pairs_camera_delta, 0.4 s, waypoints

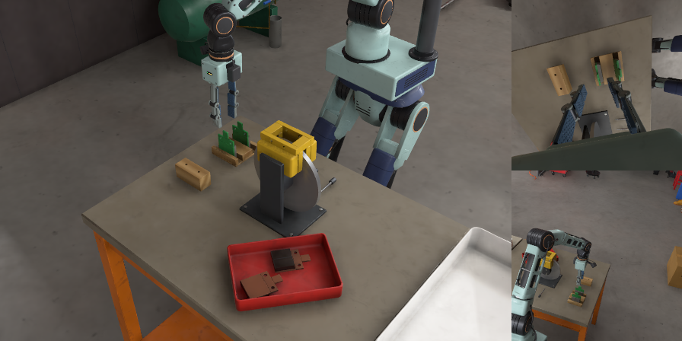R -86 -154 1590, 1 77 64, 63 -50 59, 50. Camera 1839, -2 -78 -63

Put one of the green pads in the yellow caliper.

position x=-2 y=+0 z=+10 rotation rx=+0.1 ry=+2.4 rz=+1.0
